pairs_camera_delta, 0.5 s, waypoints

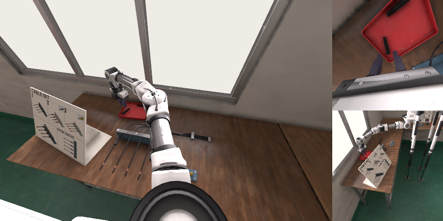R -290 -40 822, 0 70 71, 84 39 -39, 30. Base. Camera 1399, 0 -70 -71

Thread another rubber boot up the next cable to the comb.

position x=+0 y=+44 z=+48 rotation rx=+0.1 ry=-0.7 rz=+0.0 grip=-4 | base forward=+0 left=+0 turn_left=+0.0
